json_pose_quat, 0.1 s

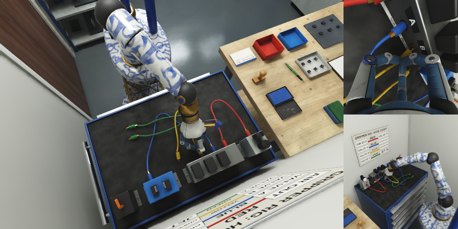R 676 57 46, 56 -1 -83, 41 -86 29, 3, tips 0 -9 134, 7 4 128, -6 9 135. Base. Camera 767 -82 786, -33 13 -94, 40 92 -1
{"arm": {"position": [0.676, 0.057, 0.046], "rotation": [0.082, 0.923, 0.248, 0.282], "gripper": 0.003, "thumb": [0.000, -0.009, 0.134], "index": [0.007, 0.004, 0.128], "middle": [-0.006, 0.009, 0.135]}, "base": [0.000, 0.000, 0.000]}

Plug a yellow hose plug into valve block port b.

{"arm": {"position": [0.680, 0.058, 0.046], "gripper": 0.000, "thumb": [0.000, -0.002, 0.129], "index": [0.006, 0.004, 0.128], "middle": [0.002, -0.001, 0.128]}}
